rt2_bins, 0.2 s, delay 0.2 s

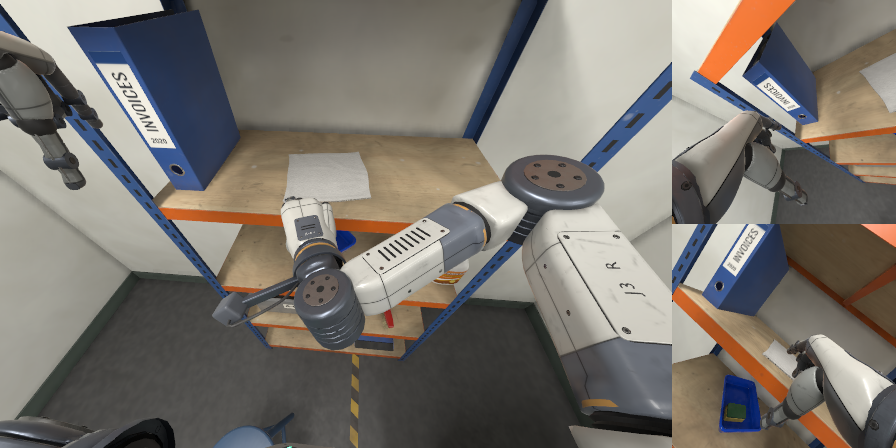R 388 100 1347, 55 19 -81, 76 28 58, 72, tips 15 -12 123, 15 106 124, 6 43 75, -10 40 66, -21 39 60. L 342 328 1531, 9 12 -99, -88 -45 -13, 72, tips 15 12 123, 15 -106 124, 6 -44 75, -10 -40 67, -22 -39 60. Camera 119 7 1666, 67 6 -74, 8 -100 0

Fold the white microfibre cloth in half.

0 128 128 128 128 128 128 64 128 128 128 128 128 128 128 128 128 128 128 128 128 128 128 127 134 117 118 126 130 65 128 128 128 128 128 128 128 128 128 128 128 128 128 128 128
